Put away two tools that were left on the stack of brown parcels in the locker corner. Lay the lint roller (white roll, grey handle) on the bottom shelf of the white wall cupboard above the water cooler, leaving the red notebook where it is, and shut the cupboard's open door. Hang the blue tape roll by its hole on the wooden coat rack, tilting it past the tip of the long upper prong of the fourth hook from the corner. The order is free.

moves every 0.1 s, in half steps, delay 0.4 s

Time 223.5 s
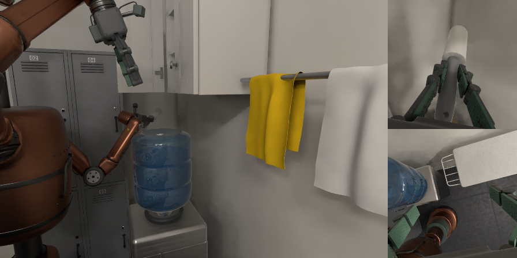C511 R460499404532594512533500406138e400498344 L426553624532516594593516466023e370614528

L507482374515534524500e487508475
L507480372515534524500e495502495
L507482372515534524500e501500506
L505482373515536524500e510492499
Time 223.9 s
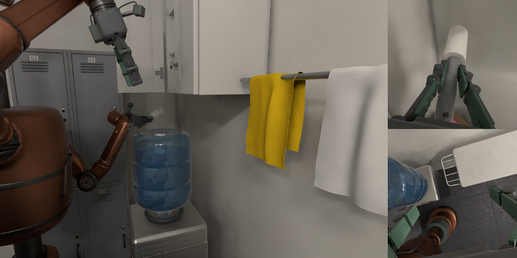C511 R460499404532594512533500406138e400498344 L427550603546513588582531452023e363619526

L505480373515536524500e519484475
L506476370515534522500e527476460
L508470370515532520500e535468455
L509464374510530513500e544460466
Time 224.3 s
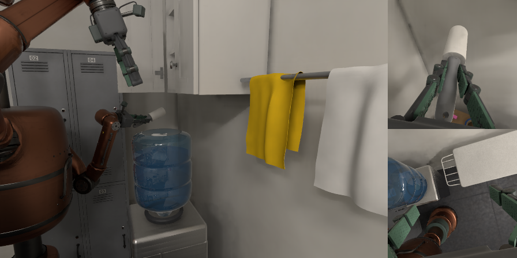C511 R460499404532594512533500406138e400498344 L428547580562514577565547440023e361621525

L507452380504526503500e549452476
L505438391497520492500e551448474
L505426397490512481500e553444473
L504416399482508472500e554442477
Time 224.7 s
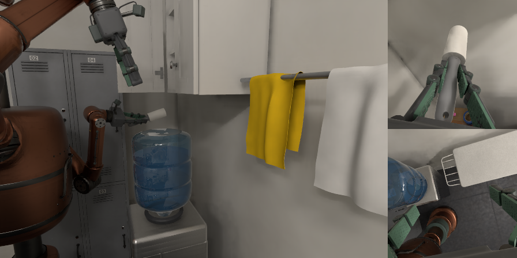C511 R459499404532594512533500406138e400498344 L429543557575517564543561434023e365617519

L504412401480506466500e546444468
L504408405479504462500e548438478
L503406411479504462500e543438477
L506408419479504464500e537438469
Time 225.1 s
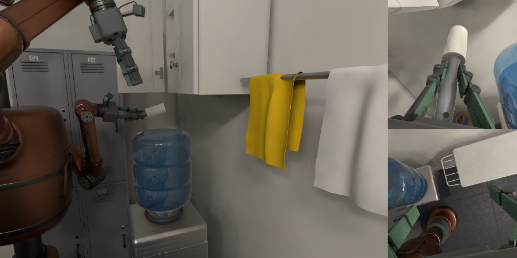C511 R459499405532594512533500406138e400498344 L431531535583514554537558427023e376606513

L511412428478504470500e529440454
L526422452479502480500e535432472
L542428481481502490500e543422493
L563438519482502504500e545420503
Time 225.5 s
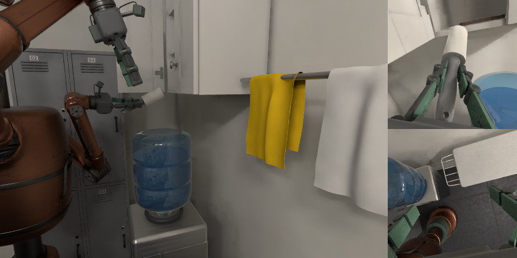C511 R460499404532594512533500406138e400498344 L431517519586504552546541421023e383598510

L579444549484502514500e540418501
L587450566485502522500e539412503
L589454570485502524500e538406513
L582460564487500524500
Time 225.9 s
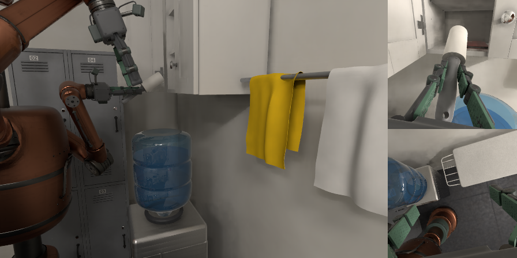C511 R459499404532594512533500406138e400498344 L436502509586499551549524416023e389585504

L576466559489500522500
L558474549492500515500
L541482537495502511500
L523488521
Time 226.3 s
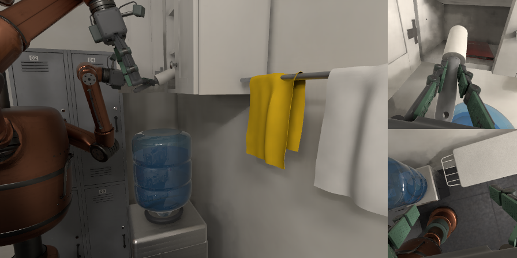C511 R460499404532594512533500406138e400499344 L451493519586515549546521414023e397568504

hold
L502498504500500500500
hold
L498500502
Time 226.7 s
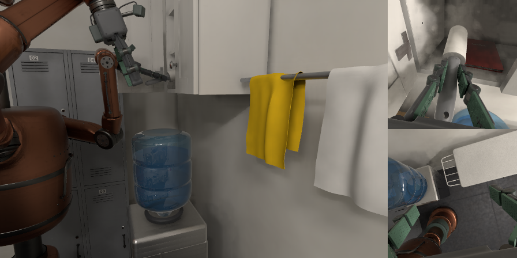C511 R460499404532594512533500406138e400498344 L462488528583529548544520412023e401555507

hold
L503500506
L511502511500498502500
L525504521499498504500
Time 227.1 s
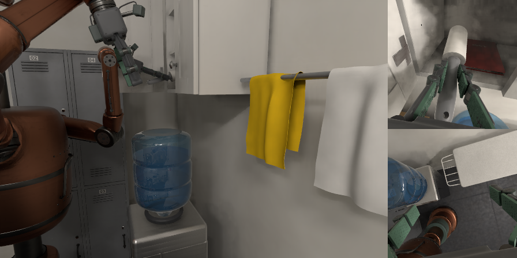C511 R460499404532594512533500406138e400498344 L464487529583530547543520412023e401554508

L538502532499496508500
L550504544499496510500
L559506553499494512500
L563510555500494514500
L565510556500494514500
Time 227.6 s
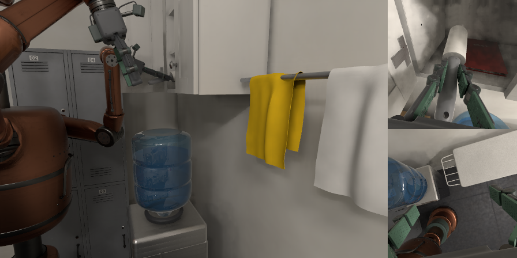C511 R459499404532594512533500406138e400498344 L466488530582531548543521412023e402554509

L563508551502494514500
L558508547499496512500
L549510538499496510500
L542512531497498508500
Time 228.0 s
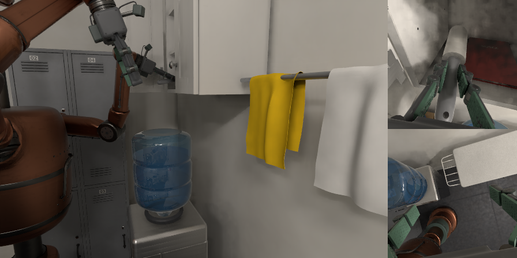C511 R460499404532594512533500406138e400498344 L476489539577538551545524414023e403548514

L531512524499498506500
L524512517499500504500
L515510510
L509506507498500500500
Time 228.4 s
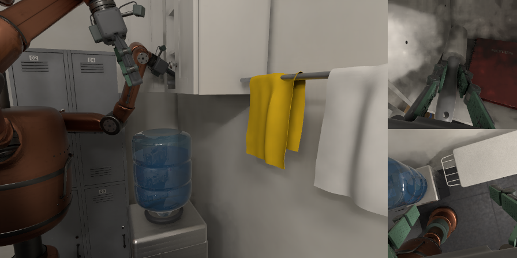C511 R460499404532594512533500406138e400498344 L487491548572545553545527415023e404541518

hold
hold
hold
L498500500500500500514
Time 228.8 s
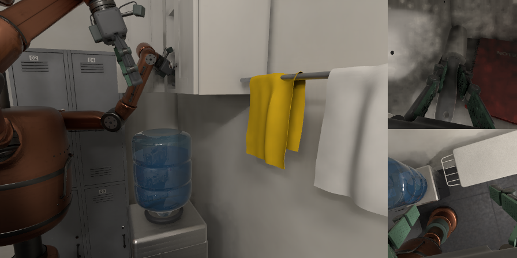C511 R460499404532594512533500406138e400498344 L492494551569549553545528415023e404538520

L498500500500500500511
hold
hold
L498498500
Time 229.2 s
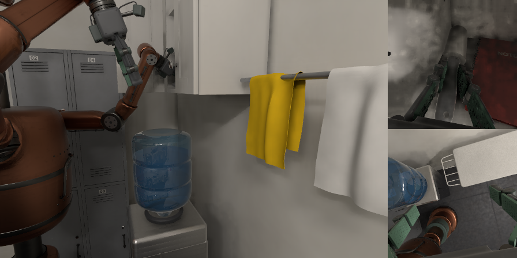C511 R460499404532594512533500406138e400498344 L493494551569549553545527415023e404538520

L494496499502500498500
L485490494
L474484487503502494500
L461476477503502492500
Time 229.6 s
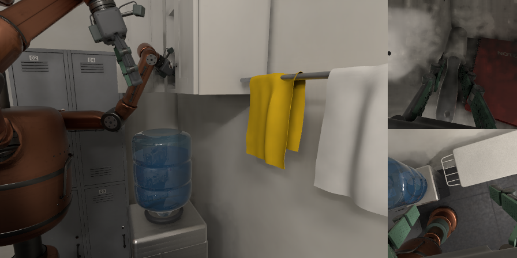C511 R460499404532594512533500406138e400498344 L493494551569549553545528415034e404538520

L443476463503504488500
L427476446502506484500
L413482434502508482500
L406490425504508479500
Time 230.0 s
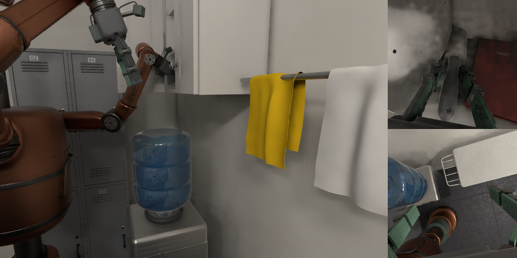C511 R460499404532594512533500406138e400498344 L491493550570547553545528415034e404539520

L406502421505508477500
L410520420507510475500
L418540423509510471500e471610473
L424556425512512468500e464628504
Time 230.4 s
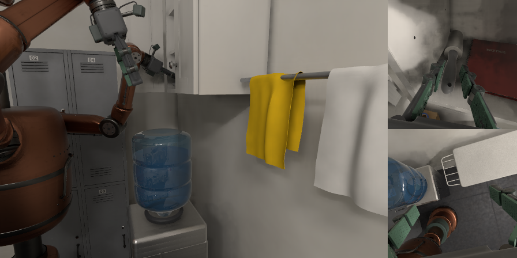C511 R460499404532594512533500406138e400498344 L479489542577539551544525414034e404546515

L428572426516512466500e452646520
L431580428520512465500e439652528
L431586430520512465500e424656534
L434584440518512468540e419644546
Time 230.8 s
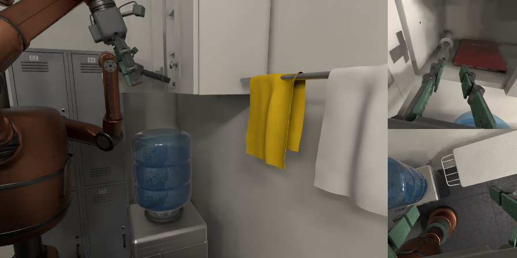C511 R460499404531594512534501406138e400498344 L463491527585524547543521412034e400562508

L443584461515508474540e420624554
L453582492508504485540e428598553
L465576530500498498540
L476570565493492509540
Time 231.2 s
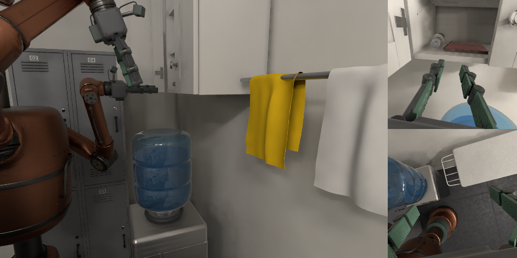C511 R460499404531594512534500406138e400498344 L450504514591499542541522412034e390588513

L483570593486486518540
L489570606483482522540e475524513
L490568612481480526540e485514512
L492566612481480526540
